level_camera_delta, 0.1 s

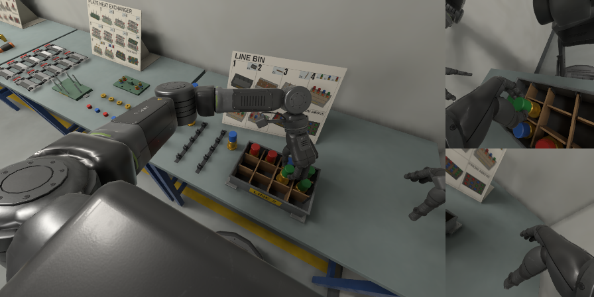R 494 451 157, 0 100 0, 46 0 89, 96, tips 15 -12 123, 21 106 124, 4 106 125, -13 107 122, -28 104 102. L 209 506 260, 0 100 -2, -37 2 93, 24, tips 15 -28 124, 23 -67 125, 6 -67 125, -10 -43 56, -22 -42 51. Base. Head 28 56. Camera 1476, 0 83 56, 100 0 0

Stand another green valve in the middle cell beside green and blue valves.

R500500500500500500500 L500529501500500500485t502476492i499512497m500511496r500500500l500500500 B500500500
